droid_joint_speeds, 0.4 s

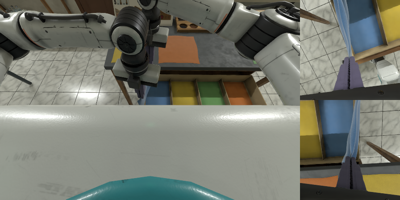R joints 84 8 -81 75 82 -96 -101, 497 0 880, 0 0 -100, 22 98 0, 2. L joints 86 22 -86 119 88 -94 85, 324 38 881, 0 0 -100, -22 -98 0, 2. Torso joints 317. Base. Head 0 66. Camera 130 0 1262, 41 0 -91, 0 -100 0

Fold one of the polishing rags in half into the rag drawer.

[-0.12, -0.09, -0.09, -0.09, -0.10, 0.13, -0.36, 0.99, -0.15, -0.12, -0.14, -0.05, -0.22, 0.09, 0.47, 1.00, 0.000, 0.000, 0.000, 0.000, 0.00, 0.00]
